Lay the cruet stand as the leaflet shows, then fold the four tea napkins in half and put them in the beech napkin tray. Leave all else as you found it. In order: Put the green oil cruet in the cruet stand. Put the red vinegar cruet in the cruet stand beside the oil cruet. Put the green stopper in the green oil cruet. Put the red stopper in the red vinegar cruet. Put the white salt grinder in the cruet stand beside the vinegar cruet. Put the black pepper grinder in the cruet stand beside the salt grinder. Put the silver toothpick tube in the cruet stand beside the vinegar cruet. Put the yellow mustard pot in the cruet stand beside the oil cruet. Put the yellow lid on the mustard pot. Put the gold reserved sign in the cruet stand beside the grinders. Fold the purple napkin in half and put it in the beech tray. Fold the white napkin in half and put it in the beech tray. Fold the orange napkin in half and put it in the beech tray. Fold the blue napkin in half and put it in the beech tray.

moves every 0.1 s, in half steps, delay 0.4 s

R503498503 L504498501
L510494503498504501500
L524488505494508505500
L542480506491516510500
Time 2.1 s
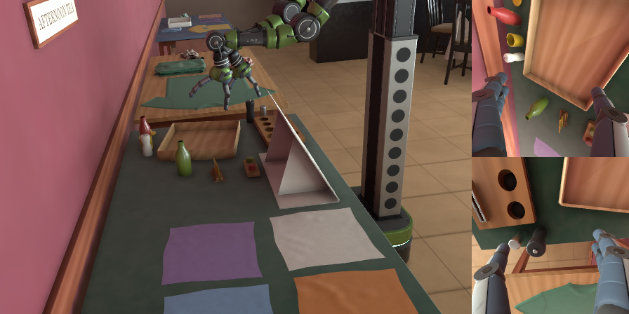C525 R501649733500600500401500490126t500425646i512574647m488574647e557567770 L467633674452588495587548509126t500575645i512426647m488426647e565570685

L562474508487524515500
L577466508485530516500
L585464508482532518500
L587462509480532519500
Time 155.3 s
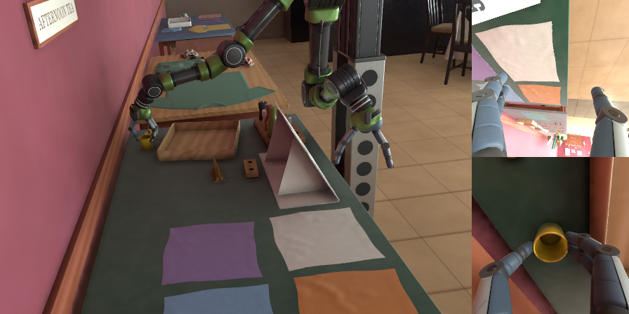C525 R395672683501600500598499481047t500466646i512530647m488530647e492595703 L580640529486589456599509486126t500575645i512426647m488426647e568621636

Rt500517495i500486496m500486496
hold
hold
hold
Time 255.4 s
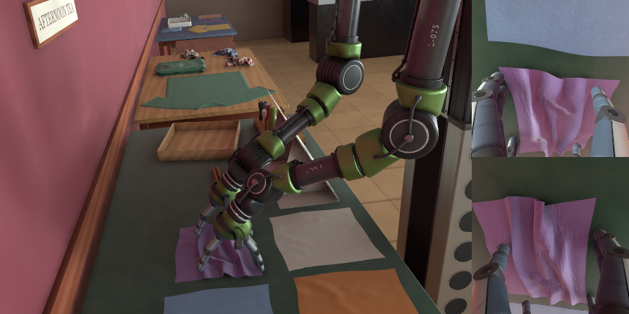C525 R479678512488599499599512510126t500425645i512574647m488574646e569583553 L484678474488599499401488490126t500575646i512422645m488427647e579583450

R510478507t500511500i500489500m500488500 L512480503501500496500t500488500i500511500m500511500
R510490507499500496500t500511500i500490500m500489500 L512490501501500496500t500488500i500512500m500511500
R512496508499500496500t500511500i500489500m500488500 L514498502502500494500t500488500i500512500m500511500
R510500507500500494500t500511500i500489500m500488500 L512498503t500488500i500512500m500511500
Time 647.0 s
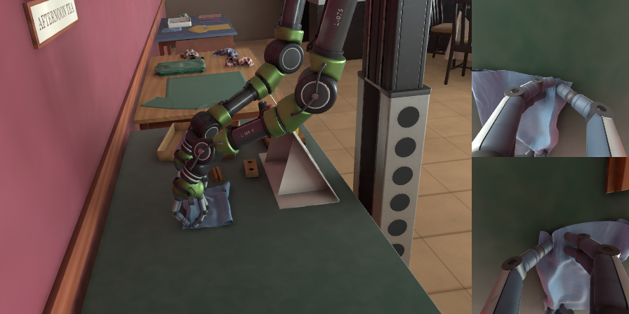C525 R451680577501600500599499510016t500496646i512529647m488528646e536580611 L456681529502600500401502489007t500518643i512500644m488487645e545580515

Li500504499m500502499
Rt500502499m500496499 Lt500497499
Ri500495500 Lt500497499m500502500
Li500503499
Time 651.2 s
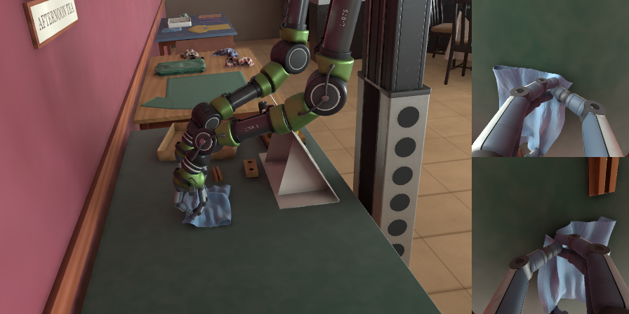C525 R453673578502600500599498510000t500509639i512515644m488514644e541581613 L458673529502600500401502489000t500508642i512504645m488498643e551582514

R524456503 L522454502
R522456502 L522454502
R520454502 L520454502
R520454502 L522454502
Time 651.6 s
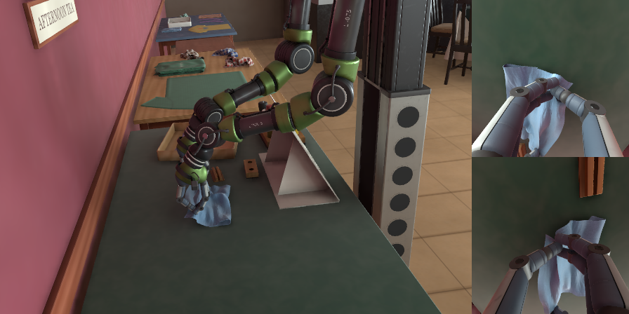C525 R456667578502600500599498510000t500509639i512515644m488514644e547582616 L461667530502600500401502489000t500508642i512504645m488498643e557582513

R520452502 L520454502
R520452502 L520454502499500502500
R520452502499500502500 L520454502
R518452501 L518452503
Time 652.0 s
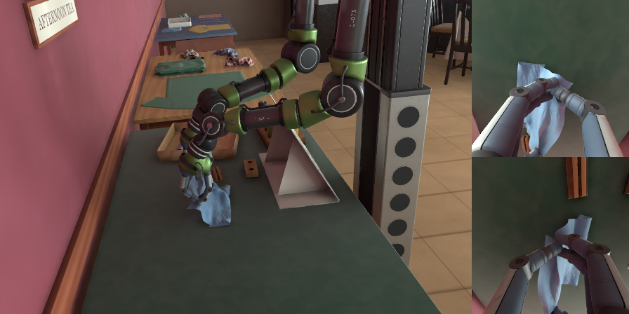C525 R460660579502600500599498510000t500509639i512515644m488514644e552583618 L464660530502600500401502489000t500508642i512504645m488498643e562583511

R518452501501500504500 L518452503501500504500
R518452503501500504500 L518452503
R516452503 L516452501501500504500
R516452503499500504500 L516452501499500504500
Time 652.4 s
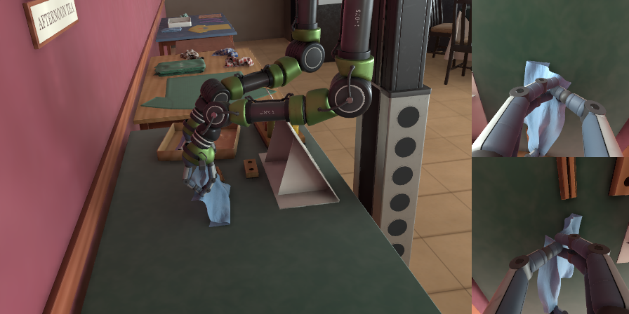C525 R463653579501600500599499510000t500509639i512515644m488514644e556583620 L467653530501600500401501489000t500508642i512504645m488498643e567583510

R515452500499500504500 L514452502499500504500
R512452501501500504500 L514452502499500504500
R512450501501500504500 L512452501501500504500
R512452503 L510452503
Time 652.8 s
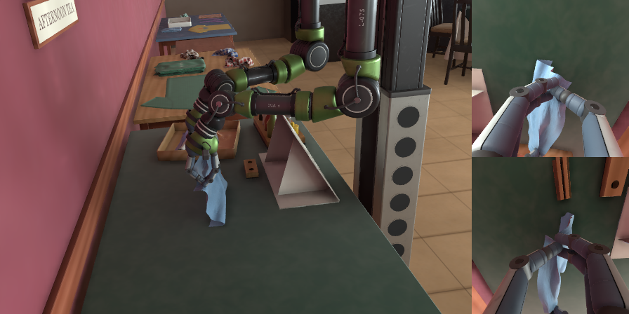C525 R465645579499600500599501510000t500509639i512515644m488514644e559583622 L469645531499600500401499489000t500508642i512504645m488498643e571583509

R511450505501500504500 L509452505501500504500
R508452507 L510452507
R507450511499500504500 L510452509
R507452512 L509452511499500502500
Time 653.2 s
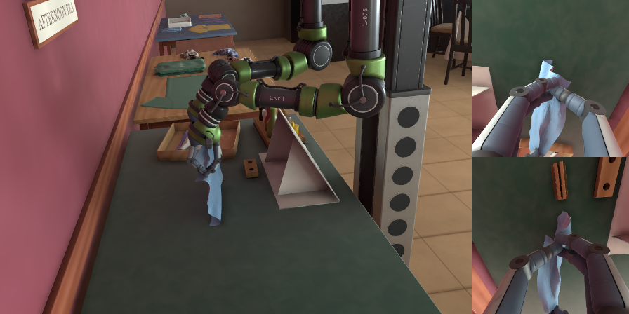C525 R467638580496600500599504510000t500509639i512515644m488514644e562583624 L471638531496600500401496489000t500508642i512504645m488498643e574583508

R506452514499500504500 L507452512499500504500
R506452514 L506452514
R506450514501500504500 L504450516
R506452514 L504452516501500502500
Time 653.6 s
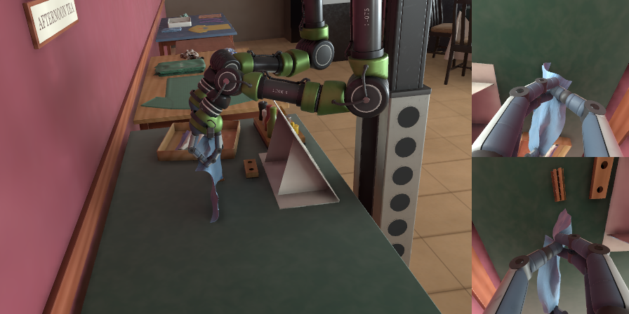C525 R468631580495600500599505510000t500509639i512515644m488514644e563582624 L472631532495600500401495489000t500508642i512504645m488498643e575582508

R504458514501500502500 L504458516501500502500
R503468511 L503468511
R502478507 L504480507499500502500
hold
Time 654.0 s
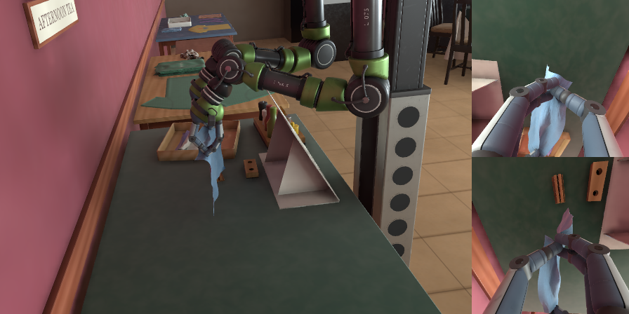C525 R468622583493600500599507510000t500509639i512515644m488514644e565582625 L473622534493600499401493489000t500508642i512504645m488498643e574582508

hold
L502498501
hold
hold
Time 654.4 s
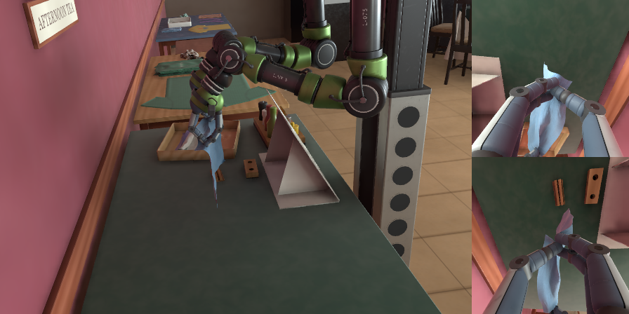C525 R469617585492600500599508510000t500509639i512515644m488514644e565582625 L473618536492600500401492489000t500508642i512504645m488498643e573583508

R502500501
hold
R501500502
hold
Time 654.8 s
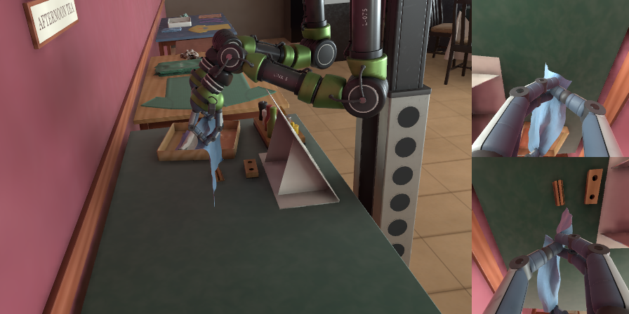C525 R469617585492600500599508510000t500509639i512515644m488514644e565582625 L473617536492600500401492489000t500508642i512504645m488498643e573583508

hold
R502500501
hold
hold
